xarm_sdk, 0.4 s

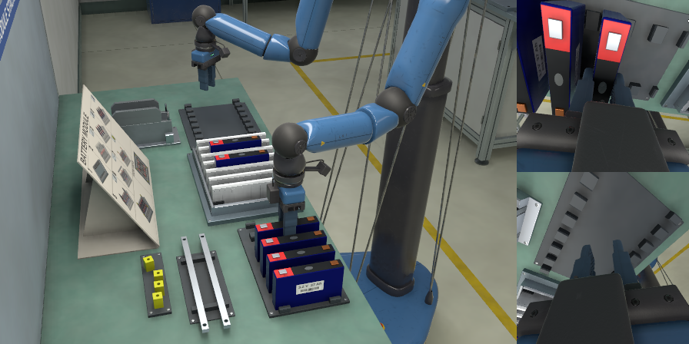R 334 -498 118, 0 0 -100, -92 -40 0, 28. L 552 224 80, 0 0 -100, -35 -94 0, 26. Base. Camera 1218 1067 895, -48 -70 -53, -82 57 0
right.set_servo_cartesian([333.8, -498.3, 117.8, 179.9, 0.0, -66.6])
right.set_gripper_position(252)
left.set_servo_cartesian([551.6, 224.4, 80.2, 179.9, 0.2, -20.4])
left.set_gripper_position(238)
base.move(0.0, 0.0, 0.0)

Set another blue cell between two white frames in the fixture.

right.set_servo_cartesian([333.3, -498.6, 118.0, 179.9, 0.0, -66.6])
left.set_servo_cartesian([541.0, 179.1, 126.3, 180.0, -1.1, -20.4])
left.set_gripper_position(138)
